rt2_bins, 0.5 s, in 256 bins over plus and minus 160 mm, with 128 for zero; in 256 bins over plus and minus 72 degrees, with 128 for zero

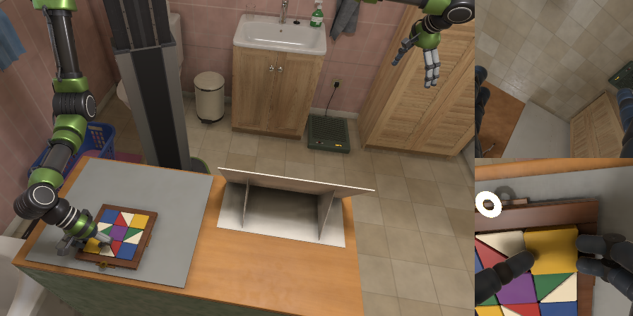R 599 -313 34, 0 1 -100, -50 -87 -1, 37, tips 0 -26 129, 12 28 131, -12 28 131. L 545 753 388, 10 10 -99, -99 0 -10, 126, tips 0 75 145, 12 -74 147, -12 -74 147. Base. Camera 1108 -76 897, -60 26 -75, 36 93 3

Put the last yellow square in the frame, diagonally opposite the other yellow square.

0 128 128 128 128 128 128 166 128 113 134 128 140 131 128 141 132 128 128 128 128 128 128 0 128 128 128 128 128 128 128 128 128 128 128 128
